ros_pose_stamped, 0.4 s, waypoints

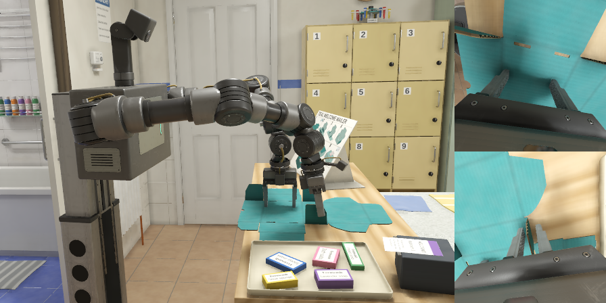R 674 -52 46, 17 1 -98, 6 -100 0, 24. L 542 92 15, 0 1 -100, 100 6 0, 84. Base. Camera 644 -1244 472, -20 96 -20, 98 20 -3
right_pose: {position: {x: 0.6739, y: -0.0515, z: 0.0464}, orientation: {x: -0.996, y: -0.032, z: -0.087, w: 0.004}}
right_gripper: {position: 0.0237}
left_pose: {position: {x: 0.5421, y: 0.0924, z: 0.0147}, orientation: {x: -0.687, y: -0.727, z: -0.002, w: 0.002}}
left_gripper: {position: 0.0835}
base: {forward: 0.0000, left: 0.0000, turn_left: 0.000}

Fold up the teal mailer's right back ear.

right_pose: {position: {x: 0.6758, y: -0.0517, z: 0.0438}, orientation: {x: -0.996, y: -0.032, z: -0.088, w: 0.003}}
right_gripper: {position: 0.0177}
left_pose: {position: {x: 0.5419, y: 0.0904, z: 0.0016}, orientation: {x: -0.687, y: -0.727, z: -0.001, w: 0.000}}
left_gripper: {position: 0.0836}
